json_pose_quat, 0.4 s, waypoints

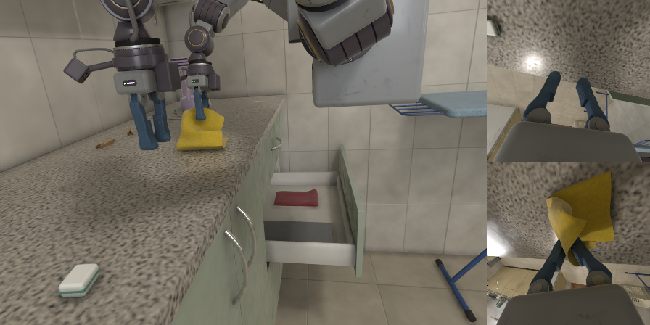R 349 -63 978, 0 29 -96, 1 -96 -29, 2. L 297 269 1015, 0 0 -100, 0 -100 0, 25. Base. Camera 72 664 1115, 23 -92 -33, -97 -21 -9
{"right": {"position": [0.349, -0.063, 0.978], "rotation": [0.149, -0.989, -0.005, 0.001], "gripper": 0.002}, "left": {"position": [0.297, 0.269, 1.015], "rotation": [0.001, -1.000, -0.002, -0.001], "gripper": 0.025}, "base": [0.000, 0.000, 0.000]}

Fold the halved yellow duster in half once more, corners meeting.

{"right": {"gripper": 0.000}}
